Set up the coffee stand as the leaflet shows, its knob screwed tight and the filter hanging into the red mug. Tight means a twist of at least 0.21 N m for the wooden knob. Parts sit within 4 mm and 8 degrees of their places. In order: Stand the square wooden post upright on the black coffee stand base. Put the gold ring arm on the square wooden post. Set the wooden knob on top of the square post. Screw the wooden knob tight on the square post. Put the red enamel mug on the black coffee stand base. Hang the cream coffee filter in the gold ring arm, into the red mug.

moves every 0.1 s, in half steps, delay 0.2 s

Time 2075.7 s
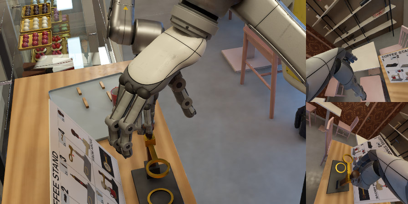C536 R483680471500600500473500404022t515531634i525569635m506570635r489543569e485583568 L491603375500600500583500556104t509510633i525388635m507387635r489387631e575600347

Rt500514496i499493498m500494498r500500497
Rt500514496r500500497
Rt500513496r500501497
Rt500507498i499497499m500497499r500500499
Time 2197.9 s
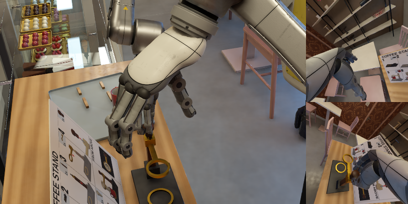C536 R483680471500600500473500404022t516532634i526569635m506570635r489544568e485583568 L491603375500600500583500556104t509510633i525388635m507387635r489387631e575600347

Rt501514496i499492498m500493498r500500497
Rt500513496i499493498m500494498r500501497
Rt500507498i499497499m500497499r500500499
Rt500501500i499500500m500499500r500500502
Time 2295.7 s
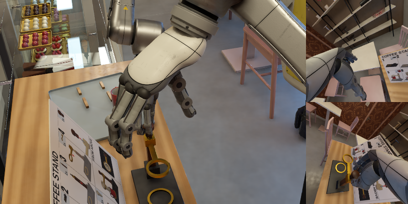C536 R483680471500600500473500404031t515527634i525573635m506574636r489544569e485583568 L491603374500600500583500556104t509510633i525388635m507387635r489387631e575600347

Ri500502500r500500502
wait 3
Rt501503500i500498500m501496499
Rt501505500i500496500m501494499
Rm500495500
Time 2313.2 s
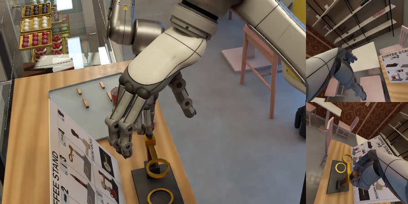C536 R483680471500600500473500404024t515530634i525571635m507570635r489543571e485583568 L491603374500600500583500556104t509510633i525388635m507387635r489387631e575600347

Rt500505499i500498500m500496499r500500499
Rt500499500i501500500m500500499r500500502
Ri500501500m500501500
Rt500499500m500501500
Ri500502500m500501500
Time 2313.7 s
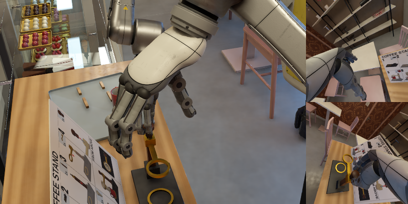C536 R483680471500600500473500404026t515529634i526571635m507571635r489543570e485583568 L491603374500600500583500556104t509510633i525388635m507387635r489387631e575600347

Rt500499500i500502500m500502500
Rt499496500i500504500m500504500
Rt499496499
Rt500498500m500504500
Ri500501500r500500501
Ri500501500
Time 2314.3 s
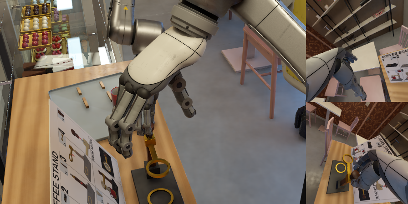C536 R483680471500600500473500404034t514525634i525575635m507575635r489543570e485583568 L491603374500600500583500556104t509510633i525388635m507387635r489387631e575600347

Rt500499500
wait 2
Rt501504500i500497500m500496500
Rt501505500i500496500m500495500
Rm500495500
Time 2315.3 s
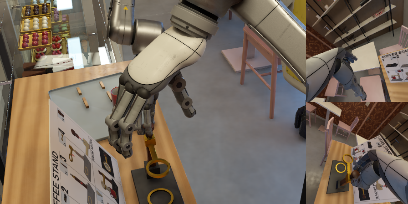C536 R483680471500600500473500404025t515529634i525570635m507571636r489543571e485583568 L491603375500600500583500556104t509510633i525388635m507387635r489387631e575600347

Rt502519494i499493498m499492496
Rt501517495r500500497
Rt501514496i499495498m499493497r500500497
Rt500513496m500494498r500500497
Rt500513496r500500497
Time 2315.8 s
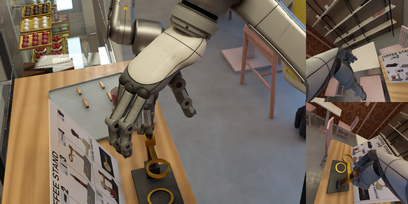C536 R483680471500600500473500404022t516532634i525570635m506570635r489544568e485583568 L491603375500600500583500556104t509510633i525388635m507387635r489387631e575600347

Rt500513496r500501497
Rt500507499i500497500m500497499r500500499
Rt500500501i500500501m499500500r500500502
Rt500499500i500501500
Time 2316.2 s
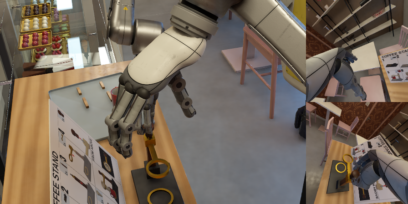C536 R483680471500600500473500404023t515531634i525570634m506570635r489544564e485583568 L491603375500600500583500556104t509510633i525388635m507387635r489387631e575600347

Rm500501500
Rt500500499i500501499
Rt500500499i500502500m501502500
Rt500498500i500503500m500503500
Rt500498500i500502500m500503500
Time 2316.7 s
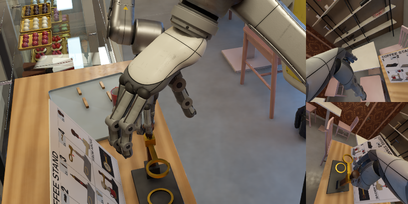C536 R483680471500600500473500404027t515529634i525572634m506571635r489544566e485583568 L491603374500600500583500556104t509510633i525388635m507387635r489387631e575600347

hold
Rt500498500i500501500m500502500r500500502
Ri500502501r500500503
Rt500498500i500502501m500502500r500500504
Ri500502501
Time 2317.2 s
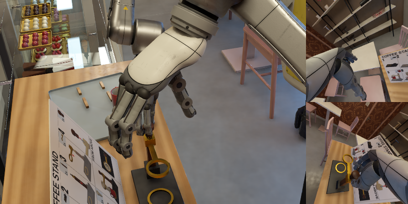C536 R483680471500600500473500404032t515526634i526574635m506575635r489544568e485583568 L491603374500600500583500556104t509510633i525388635m507387635r489387631e575600347

Rm501501500
Rt500503501i500497500m501497501r500500501
Ri500495500m500496501
Rt501504500i500495500m500495500
Rt501505500i500495500m500495500
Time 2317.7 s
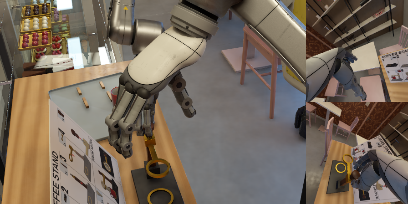C536 R483680471500600500473500404032t515526634i526575635m507575635r489544571e485583568 L491603374500600500583500556104t509510633i525388635m507387635r489387631e575600347

Rt500504499i500498499m500497499
Rt501511497i499496498m500495498r500500498
Rt502520494i499492497m499491496r500500497
Rt502523493i499490498m499490496r500500497
Rt502522493i499490498m499489496r500500497
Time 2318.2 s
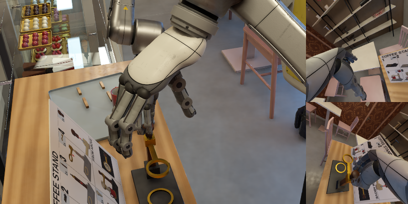C536 R483680471500600500473500404023t515531634i525570635m507570635r489544570e485583568 L491603375500600500583500556104t509510633i525388635m507387635r489387631e575600347

Rt502522493i498489497m500489496r500500497
Rt501521493i498490497m500490496r500500497
Rt501520494i498491497m500491497r500500497
Rt501518495i499492498m500492497r500501497
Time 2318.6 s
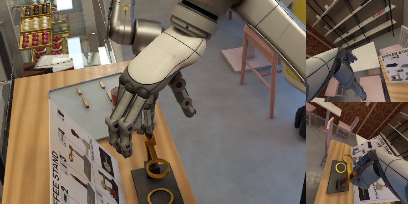C536 R483680471500600500473500404021t516532634i526569635m506569635r489544567e485583568 L491603375500600500583500556104t509510633i525388635m507387635r489387631e575600347

Rt500509498i499496499m500496499r500500499
Rt500501500i501500500m500499500r500500502
Rt500499500i500501500m500501500
hold
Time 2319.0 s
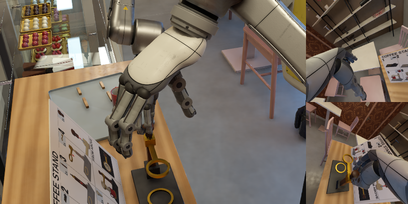C536 R483680471500600500473500404022t515531634i525569635m506569635r489544563e485583568 L491603375500600500583500556104t509510633i525388635m507387635r489387631e575600347

Ri499501500m500501500
Rt500500499i500501500m500501500
Rt499496500i500505500m500505500
Rt499495500m500506500r500499503
Ri500504500r500499504
Rt500498500i500502500r500500504
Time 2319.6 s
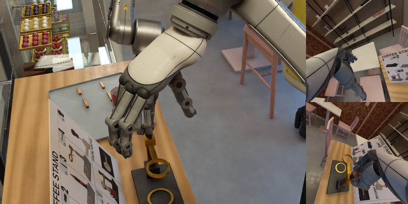C536 R483680471500600500473500404030t515527634i526573635m506574635r489544566e485583568 L491603374500600500583500556104t509510633i525388635m507387635r489387631e575600347

Rm501500500r500500503
hold
hold
hold
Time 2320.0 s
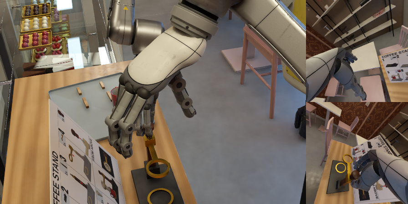C536 R483680471500600500473500404036t514524634i526576635m507577635r489543571e485583568 L491603375500600500583500556104t509510633i525388635m507387635r489387631e575600347

Rt501503500i500497500m500497500
Rt501505500i500496500m500495500
Ri500496500m500495500
Rt501504500i500496500m500495500
Rt501503500i500496500
Ri500499500
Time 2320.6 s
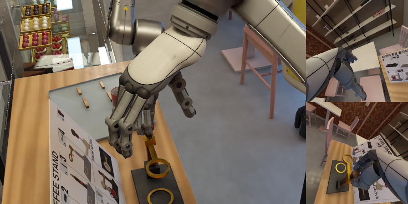C536 R483680471500600500473500404027t515529634i526572635m507572635r489543571e485583568 L491603374500600500583500556104t509510633i525388635m507387635r489387631e575600347

Rt501510498i499497499m499495498r500501498
Rt501516496i499494498m499493497r500500497
Rt501516495r500500497
Rt501516495i499492498m500491497r500500497
Rt501514496i499493498m500492497r500500497
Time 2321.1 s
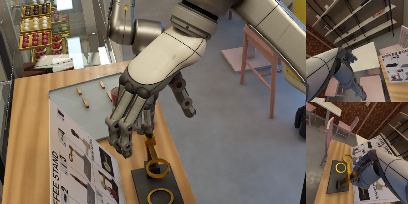C536 R483680471500600500473500404022t515532634i525570635m506570635r489543568e485583568 L491603375500600500583500556104t509510633i525388635m507387635r489387631e575600347

Rt500513496r500500497
Rt500514496r500500497
Rt500507499i500497500m500496499r500500499
Rt500501500i500501500m500500501r500500502
Rt500499500m500501500
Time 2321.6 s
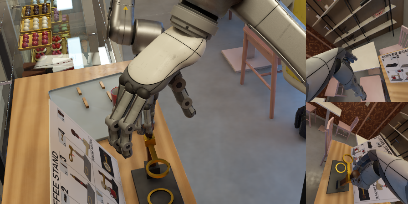C536 R483680471500600500473500404023t515530634i526569635m507570635r489544564e485583568 L491603374500600500583500556104t509510633i525388635m507387635r489387631e575600347

Ri500501500
Ri500501500m500501499
Rt500499500i500502500m500502500
Rt499496500i500504500m500505500
Rm500504500
Rm500503500r500500501
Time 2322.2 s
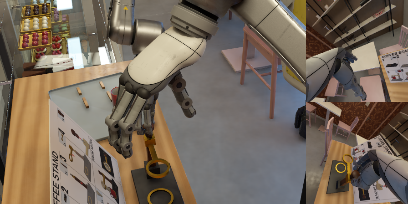C536 R483680471500600500473500404029t515528634i526572635m507573635r489544567e485583568 L491603374500600500583500556104t509510633i525388635m507387635r489387631e575600347

Ri500502500m500502500r500500502
Rr500500503
Rr500500503
Ri500501500
Rr500500502
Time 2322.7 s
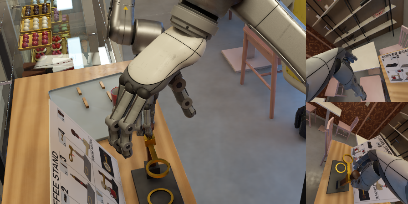C536 R483680471500600500473500404035t514525634i526576635m507577635r489543569e485583568 L491603374500600500583500556104t509510633i525388635m507387635r489387631e575600347

Rt501503500i500497500m500497500
Rt501505500i500496500m500495500
Ri500496500
Rt501504500i500496500m500495500
Rt500499500i500499500m500499500
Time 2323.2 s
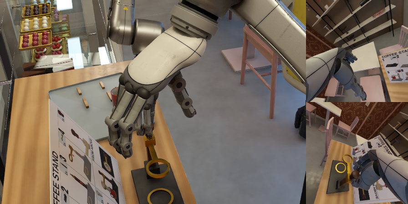C536 R483680471500600500473500404028t515529634i526573635m507573635r489543571e485583568 L491603375500600500583500556104t509510633i525388635m507387635r489387631e575600347

Rt500505499i500499500m500498499r500500499
Rt501513496i499495498m500495497r500500497
Rt501513497i499495499m500495498
Rt500509498i499496499r500500497
Rt500511497i499496499m500494498r500500497
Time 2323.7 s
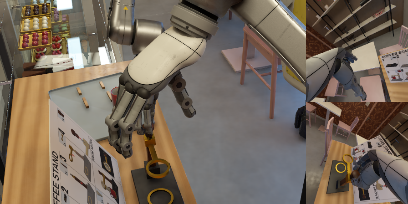C536 R483680471500600500473500404023t515531633i525570635m507570634r489544570e485583568 L491603375500600500583500556104t509510633i525388635m507387635r489387631e575600347

Rt501514497i499494499m500493498r500500497
Rt501515496r500500497
Rt501516496i499493499m500492498r500501497
Rt500508498i500497499m500496499r500500499
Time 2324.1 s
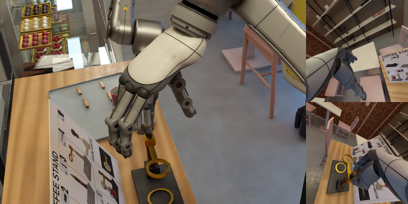C536 R483680471500600500473500404022t515531634i525570635m507570635r489544566e485583568 L491603375500600500583500556104t509510633i525388635m507387635r489387631e575600347

Rt500499500i500500499m500500499r500500502
Ri500501500m500501500
Rt500499500i500501500
Ri500502500m500501500
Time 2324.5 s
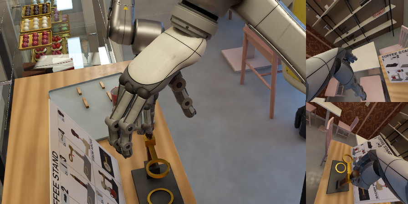C536 R483680471500600500473500404024t515530634i525570635m507571635r489544565e485583568 L491603374500600500583500556104t509510633i525388635m507387635r489387631e575600347

Rt500499500m500502500
Rt500497500i500503500m500504500
Rt499497499i500503500
hold
Rt500498500i500502500m500501500r500500502
Rm500501500r500500504
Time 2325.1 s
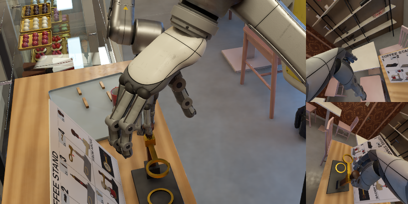C536 R483680471500600500473500404032t515526634i525574635m507575635r489544566e485583568 L491603374500600500583500556104t509510633i525388635m507387635r489387631e575600347

Ri500501500m500501500
Rr500500503
Ri500501500
Rt500503500i500498500m500497500
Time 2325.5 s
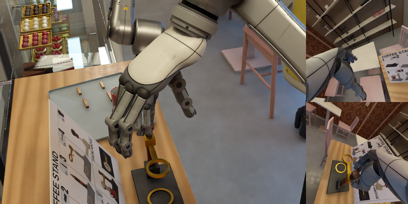C536 R483680471500600500473500404035t514525634i525576635m507576635r489544571e485583568 L491603375500600500583500556104t509510633i525388635m507387635r489387631e575600347

Rt501504500i500497500m500495500
hold
Rt500503500i500497500m500495500
Rt500503500i500497500
Ri500497500m500500501
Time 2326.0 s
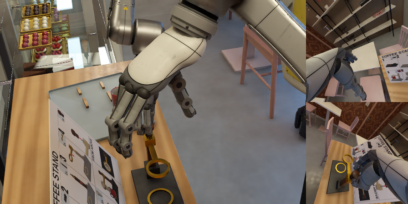C536 R483680471500600500473500404028t515528634i525573635m507572635r489544571e485583568 L491603374500600500583500556104t509510633i525388635m507387635r489387631e575600347

Rt499500500i500501500m500499500
Rt500507498i500499499m500495498r500500499
Rt501515496i499495498m500491496r500500497
Rt502520494i499492498m499489496
Rt501519495m499490496r500500497
Rt500509497i500497499m500495498r500500499
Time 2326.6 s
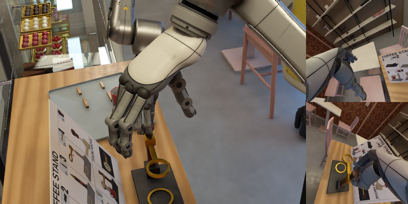C536 R483680471500600500473500404023t515531634i525570634m507570635r489544569e485583568 L491603375500600500583500556104t509510633i525388635m507387635r489387631e575600347

Rt500499500i500501500m501501500r500500502
hold
Rt500499500i500502500m500501500
Rt500499500m500501500
Rt500499500i500502500m500502500
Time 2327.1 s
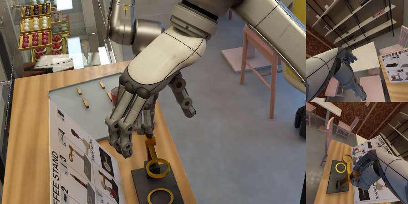C536 R483680471500600500473500404026t515529634i525571634m507571635r489544570e485583568 L491603374500600500583500556104t509510633i525388635m507387635r489387631e575600347

Rt500497500i500502500m500503500
Ri500501500
Rm500502500
Ri500502501m500503500r500500501
Rt500499500
Ri500502501
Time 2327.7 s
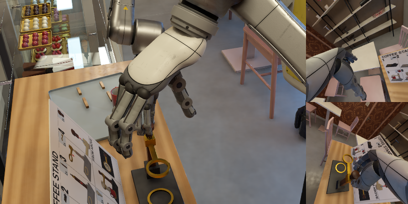C536 R483680471500600500473500404033t515526634i525574635m507576635r489544571e485583568 L491603374500600500583500556104t509510633i525388635m507387635r489387631e575600347

Ri500502500
hold
Rt500502501i500497500m500496500
Rt501503501m500495500
Rt501504500i500496500m500495500
Rt501505500i500495500m500495500
Ri500499500m500499500
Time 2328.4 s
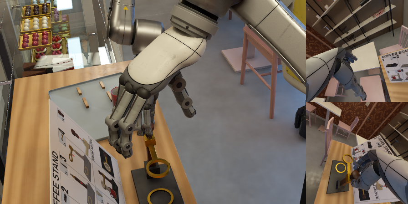C536 R483680471500600500473500404030t515527634i525573635m507573635r489544571e485583568 L491603374500600500583500556104t509510633i525388635m507387635r489387631e575600347

Rt501510498i499496499m500496498r500500498
Rt501518495i499494498m499492497r500500497
Rt502519494i499492498m499491496r500500497
Rt501519494i499491497m499490496r500500497
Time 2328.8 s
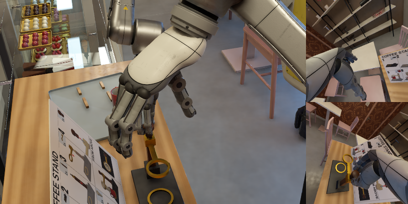C536 R483680471500600500473500404023t515531634i525570635m507570635r489544569e485583568 L491603375500600500583500556104t509510633i525388635m507387635r489387631e575600347

Rt501514496i499493498m500492497r500500497
Rt501514496r500500497
Rt501514496i499494499m500493498r500501497
Rt500514496r500501497
Rt500507498i500497499m500497499r500500499
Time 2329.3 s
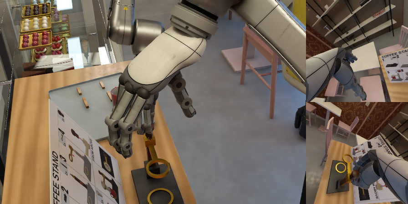C536 R483680471500600500473500404022t515531634i525569635m507570635r489544566e485583568 L491603375500600500583500556104t509510633i525388635m507387635r489387631e575600347

Rt500501500i500500499m500500499r500499502
Rt500499500i500501500m500501500
hold
Ri500501500m500501500
